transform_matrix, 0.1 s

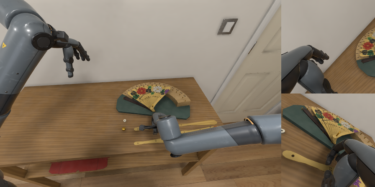R 461 -12 34, -3 10 -99, 100 3 -2, 5, tips 18 31 108, 25 59 110, 6 45 65, -13 42 58. L 515 319 345, 0 0 -100, -100 0 0, 96, tips 17 13 122, 29 -106 123, 6 -107 125, -18 -107 121. Base. Head 8 45. Camera 130 12 615, 70 10 -71, 14 -99 0
right matrix: -0.030 0.999 -0.026 0.461 0.995 0.033 0.099 -0.012 0.099 -0.023 -0.995 0.034; gripper: 0.005; thumb: 0.018 0.031 0.108; index: 0.025 0.059 0.110; middle: 0.006 0.045 0.065; ring: -0.013 0.042 0.058
left matrix: 0.000 -1.000 -0.001 0.515 -1.000 0.000 0.000 0.319 0.000 0.001 -1.000 0.345; gripper: 0.096; thumb: 0.017 0.013 0.122; index: 0.029 -0.106 0.123; middle: 0.006 -0.107 0.125; ring: -0.018 -0.107 0.121
base: 0.000 0.000 0.000
head: 0.145 0.791

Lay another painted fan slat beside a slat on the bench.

right matrix: 0.005 1.000 -0.023 0.448 0.995 -0.002 0.099 -0.011 0.099 -0.023 -0.995 0.020; gripper: 0.000; thumb: 0.019 0.035 0.106; index: 0.025 0.055 0.108; ring: -0.013 0.042 0.057
left matrix: 0.000 -1.000 -0.001 0.515 -1.000 0.000 0.000 0.319 0.000 0.001 -1.000 0.346
